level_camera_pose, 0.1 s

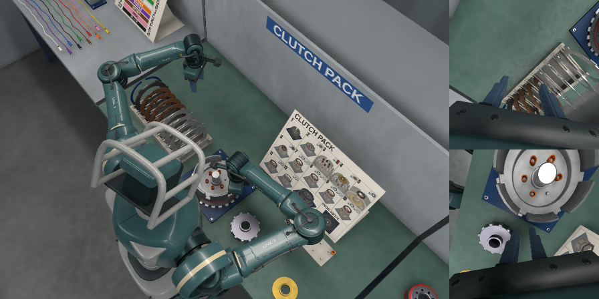R 33 1339 574, 0 100 0, 16 0 99, 20. L -117 1245 986, 0 100 0, -36 0 -93, 58. Base. Camera 2328, -1 88 48, 100 1 0
R508835394500600500516500599020 L471811496500600500464500407058 B500500500

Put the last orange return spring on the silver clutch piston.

R520836387501600500519500598020
